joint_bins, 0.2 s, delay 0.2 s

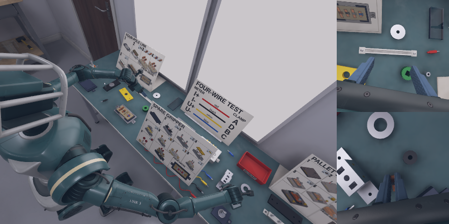R joints 55 54 -39 32 -117 65 -6, 532 -660 18, 30 -14 -94, -40 -91 0, 9. L joints 67 36 -66 97 -126 84 49, 569 157 125, 43 -5 -90, -8 -100 2, 77. Torso joints 318. Base. Camera 142 -472 953, 44 38 -81, 73 -67 9

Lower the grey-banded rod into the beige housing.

128 133 128 138 128 133 133 1 131 129 130 123 132 128 122 179 128 128 128 128
